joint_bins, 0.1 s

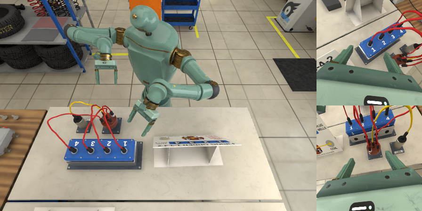R joints 122 39 -85 130 99 -87 93, 460 -56 300, 63 35 -69, 50 -87 2, 90. L joints 112 55 -79 102 101 -85 59, 610 257 313, 68 -18 -71, -26 -97 -1, 90. Torso joints 294. Base. Camera 813 486 957, -47 -26 -84, -50 87 1

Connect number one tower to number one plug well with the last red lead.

138 132 133 125 144 124 123 209 135 130 130 126 138 120 127 209 128 128 128 128
